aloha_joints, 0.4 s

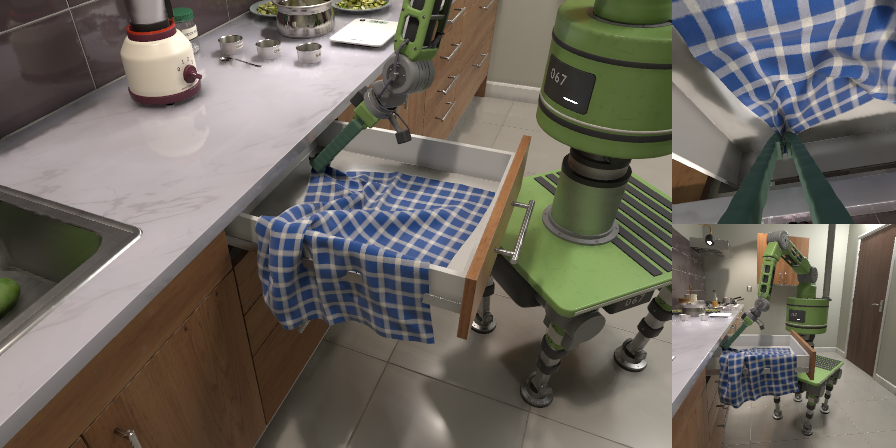R joints -1 63 103 -114 33 160, 727 -146 802, 43 -48 -76, 75 66 0, 2. Torso joints 73. Camera 1032 887 1440, -24 -75 -61, -94 33 -4
[-0.018, 1.106, 1.793, -1.995, 0.571, 2.794, 0.02, 0.073]

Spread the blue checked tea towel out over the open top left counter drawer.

[-0.007, 1.165, 1.744, -1.863, 0.699, 2.825, 0.04, 0.073]
